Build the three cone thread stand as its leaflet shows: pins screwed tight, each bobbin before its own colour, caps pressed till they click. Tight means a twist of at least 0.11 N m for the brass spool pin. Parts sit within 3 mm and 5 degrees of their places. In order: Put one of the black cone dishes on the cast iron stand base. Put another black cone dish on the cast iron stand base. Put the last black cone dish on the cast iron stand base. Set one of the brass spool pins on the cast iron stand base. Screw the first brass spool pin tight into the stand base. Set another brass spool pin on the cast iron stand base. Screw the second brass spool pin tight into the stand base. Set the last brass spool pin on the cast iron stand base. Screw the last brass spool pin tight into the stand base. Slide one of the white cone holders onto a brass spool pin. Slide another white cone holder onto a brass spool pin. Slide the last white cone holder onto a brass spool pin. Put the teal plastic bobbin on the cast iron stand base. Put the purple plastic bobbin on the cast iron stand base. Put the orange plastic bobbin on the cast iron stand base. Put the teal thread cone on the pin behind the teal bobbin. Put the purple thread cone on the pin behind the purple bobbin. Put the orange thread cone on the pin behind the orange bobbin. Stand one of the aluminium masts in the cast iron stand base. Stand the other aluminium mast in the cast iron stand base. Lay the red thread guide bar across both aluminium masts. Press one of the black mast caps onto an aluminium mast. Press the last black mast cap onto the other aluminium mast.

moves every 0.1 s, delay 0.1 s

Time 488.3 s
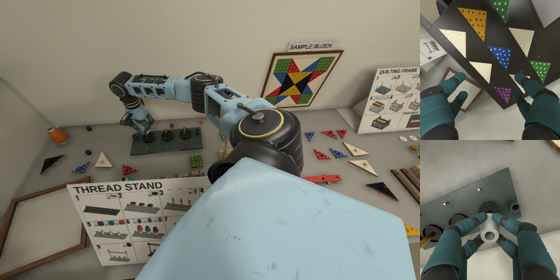C552 R427635373499600500403499523006t519488630i519511630m481510630r481490630e501570349 L384580202500600501446501416081t518548631i519452631m481451631r481548631e424536137 E436552

Ri502481490m502480490r502518491
R501501500t498513494i502481490m502480490r502518491
R501503500i502481490m502480490r502517491
R501506500i502481490m502480490r502517491
R501508499i502481490m502480490r502517491
R501511499i502481490m502480490r502517491
R501512499i502481490m502480490r502517491
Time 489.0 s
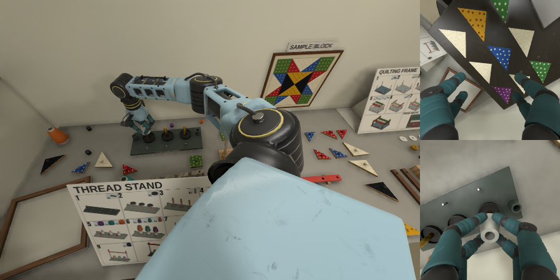C552 R427638373499600500403499523006t519488630i519511630m481510630r481490630e500571348 L384580202500600501446501416081t518548631i519452631m481451631r481548631e424536137 E436552

R501513499i502481490m502480490r502517491
R501512499i502481490m502480490r502517491
R501513500i502481490m502480490r502517491
R501513500i502481490m502480490r502517491
R501514500i502481490m502480490r502517491
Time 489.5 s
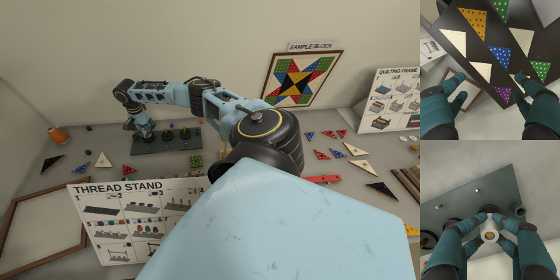C552 R427643373499600500403499523006t519488630i519511630m481510630r481490630e499573347 L384580202500600501446501416081t518548631i519452631m481451631r481548631e424536137 E436552

R501513500i502481490m502480490r502517491
R501512500i502481490m502480490r502517491
R501509500i502481490m502480490r502517491e496501498
R501507499i502481490m502480490r502517491e496500499
R501505499i502481490m502480490r502517491
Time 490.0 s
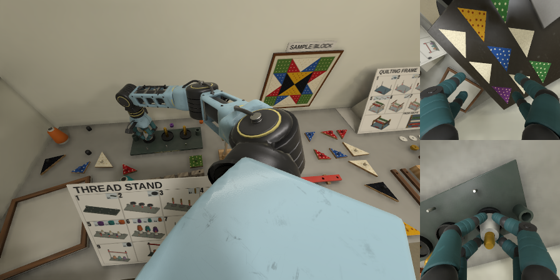C552 R427647373499600500403499523006t519488630i519511630m481510630r481490630e498574346 L384579202500600501446501416081t518548631i519452631m481451631r481548631e424536137 E436552

Ri502481490m502480490r502517491
R501502500i502481490m502480490r502518491
Ri502481490m502480490r502518491
Ri502481490m502480490r502518491
Ri502481490m502480490r502518491
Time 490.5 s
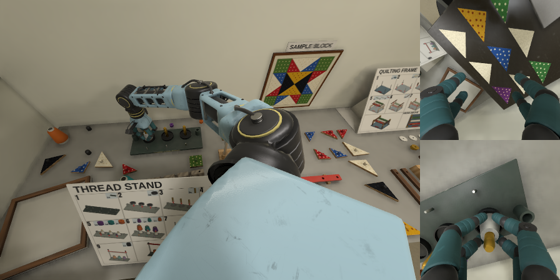C552 R427648373499600500403499523006t519488630i519511630m481510630r481490630e497574346 L384579202500600501446501416081t518548631i519452631m481451631r481548631e424536138 E436552

Ri502481490m502480490r502518491
Rt499510496i502486493m502485493r502513494
Rt500503499i501495498m501495498r501505498
Rt500499500i500501500m500501500r500499500
Rt500497500i500503500m500503500r500497500
Rt500495500i500505500m500506500r500496500
Rt499493500i500507500m500509500r500493500
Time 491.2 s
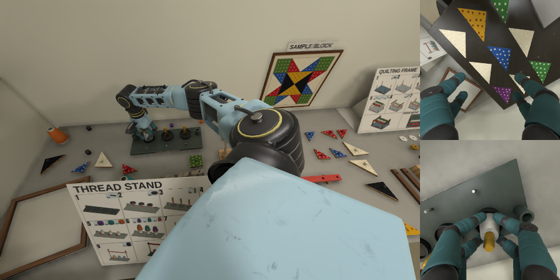C552 R427648373499600500403499523010t520486630i519513630m481511630r481487630e497574346 L384579202500600501446501416081t518548631i519452631m481451631r481548631e424536138 E436552

Rt499492501i500508501m500510501r500492501
Rt499493501i500508501m500509501r500492501
Rt499489501i500512501m500512501r500488501
Rt499489501i500511501m500512501r500489501
R501501499t499491501i500510501m500506501r500490501
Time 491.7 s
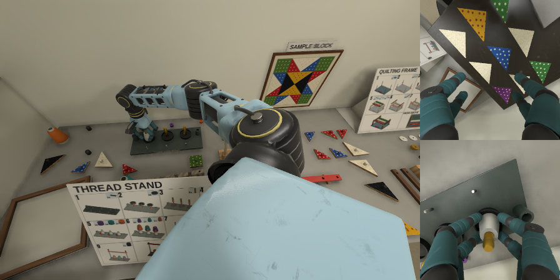C552 R427648373499600500403499523031t518477630i519524631m481524631r481478630e497574346 L384579202500600501446501416081t518548631i519452631m481451631r481548631e424536138 E436552

Rt500496501i500501500m500499500r500496501
Rt501507499i500490498m500490498r500507499
Rt501514497i500481495m500481495r500516496
Rt500518495i500476492m500476492r500524492
Rt500514496i500483494m500484494r500517494
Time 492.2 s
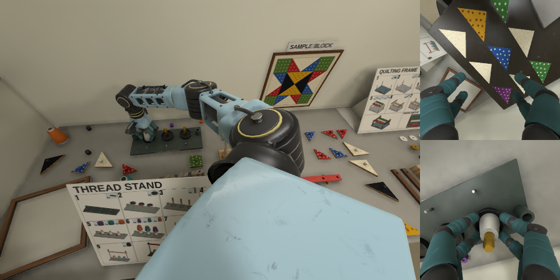C552 R427648373500600500403500523025t519476630i519517629m481516629r481484629e497574346 L384579202500600501446501416081t518548631i519452631m481451631r481548631e424536138 E436552

Rt500499501i500511504m500512504r500487504
Ri500515504m500515504r500483504
Rt499498501i500516504m500517504r500482504
Rm500511502r500490502
Rt499500500i500504501m500504500
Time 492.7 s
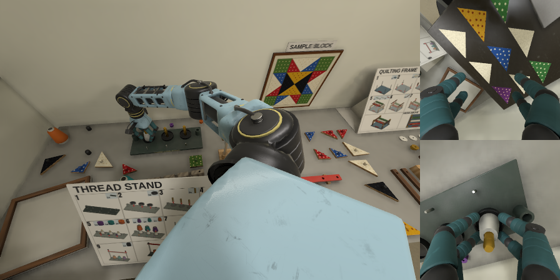C552 R427648373499600500403499523035t519475631i519526631m481526631r481476631e497574346 L384579202500600501446501416081t518548631i519452631m481451631r481548631e424536138 E436552

Ri500498500m500498500
Rt500502500m500496500
R502500500i500497500m500497500
R502493500
R502485500r500494502
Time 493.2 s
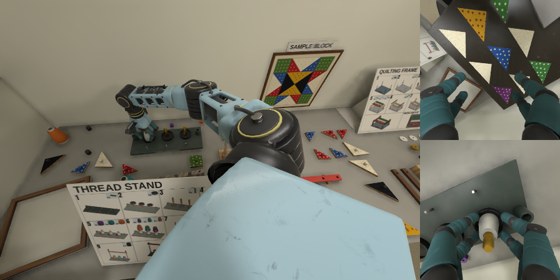C552 R427648373500600500403500523034t518475632i519525632m481525631r481474631e498574346 L384579202500600501446501416081t518548631i519452631m481451631r481548631e424536138 E436552

R502471499r500498501
R503461499t500499500i500501500m500501500r500502500
R508455499r500503499
R515456501500499500500
R528465501499498500500
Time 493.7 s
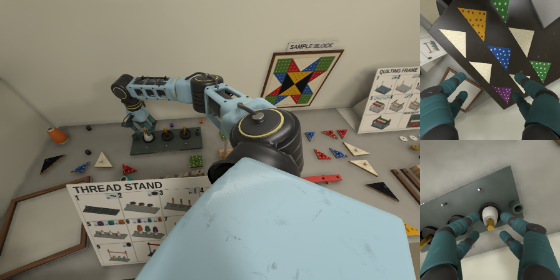C552 R429634373499600501403499523035t518475632i519526632m481526631r481473632e503569350 L384579202500600501446501416081t518548631i519452631m481451631r481548631e424536137 E436552

R541478501499496500500t500499500i500501500m500501500
R553489502499496500500
R559495503499495499500t500498500m500501500r500499500
R563498504499495499500
R565499504499494499500i500501500m500501500
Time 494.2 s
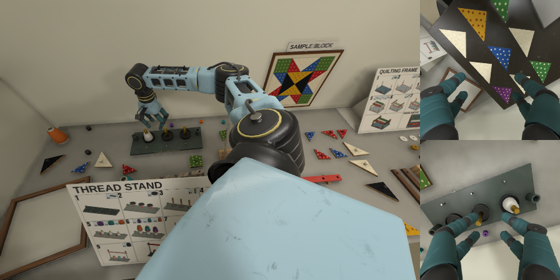C552 R447628374498600501402498518037t518473632i519526632m481526631r481473631e522565355 L384579202500600501446501416081t518548631i519452631m481451631r481548631e424536137 E436552

R566499503499494499500r500499500
R567500502499494499500i500502500m500501500r500499500
R566499502499495499500
R566499502499495499500t500499500m500502500r500499500
R565499503499495500500r500499500
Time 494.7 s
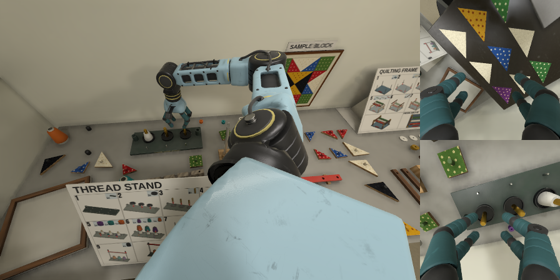C552 R472628376499600500401499510039t518472632i519528632m481528631r481472631e544555354 L384579202500600501446501416081t518548631i519452631m481451631r481548631e424536137 E436552

R566501504500495500500t500498500i500501500r500498500
R565501505500495500500e540469481
R565501504500495499500m500501500
R564500504499495499500
R565500503499495499500i500501500m500501500r500499500
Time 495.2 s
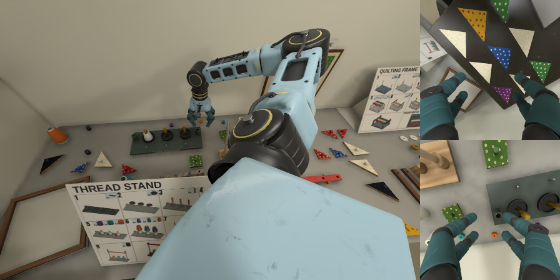C552 R496628378499600500400499503042t518471632i519529632m481529631r481471631e560542347 L384579202500600501446501416081t518548631i519452631m481451631r481548631e424536138 E436552

R564499502499495500500
R563499501500495500500t500499500i500502500m500501500r500499500
R563501500500496500500
R564503499m500501500r500499500e521483475
R564505498e520486476
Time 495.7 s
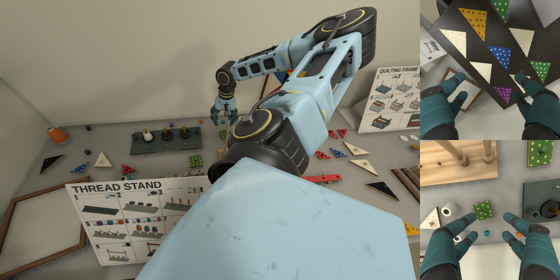C552 R521629380498600500400498497044t518470632i519530632m481530631r481470631e570532337 L384579202500600501446501416081t518548631i519452631m481451631r481548631e424536138 E436552

R562506497t500499500m500501500r500499500e518489477
R557508497
R550512497
R537519498
R524525498
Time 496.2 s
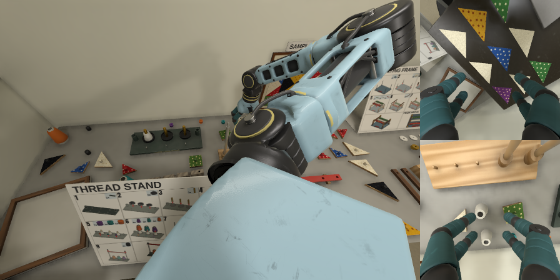C552 R541633380498600500400498497045t518469632i519530632m481531631r481469631e575530331 L384579202500600501446501416081t518548631i519452631m481451631r481548631e423536138 E436552

R513526499
R506523499
R502515499
hold
R501502499
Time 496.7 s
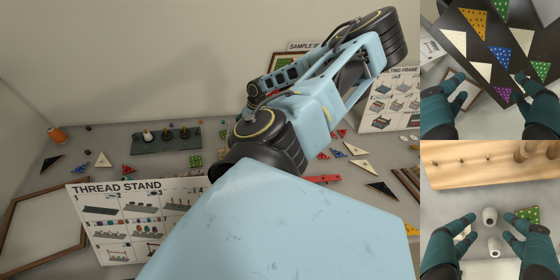C552 R544641379499600500400499497045t518469632i519530632m481531631r481469631e574532333 L384579202500600501446501416081t518548631i519452631m481451631r481548631e424536138 E436552

hold
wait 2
R500502499
R500506499
R501511500
R502514501t500502499i500498499m500498499r500502499
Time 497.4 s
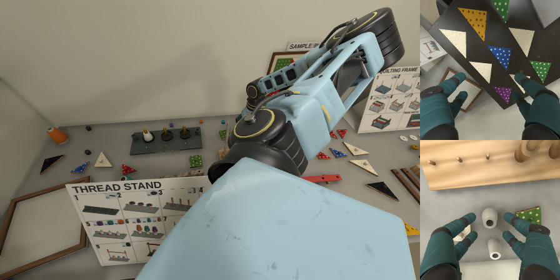C552 R544643379499600500400499497045t518469632i519530632m481531631r481469631e573533334 L384579202500600501446501416081t518548631i519452631m481451631r481548631e423536138 E436552

R501517501i500499500m500499500r500501500
R501518500t500501500i500498500m500499500r500501500
R501517500t500504500i500493499m500494499r500506499
R501515499t500500501i500499500m500499500r500501500
R501511499t500504499i500493499m500493499r500507499
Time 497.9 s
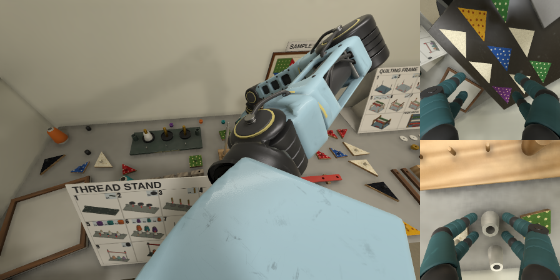C552 R545650380499600500400499497037t518473631i519526631m481527631r481473631e571537337 L384579202500600501446501416081t518548631i519452631m481451631r481548631e424536138 E436552

R500509499t500499500i500502500m500501500r500499500
hold
Rt500499500
hold
Rt500505500i500496500m500496500r500504500
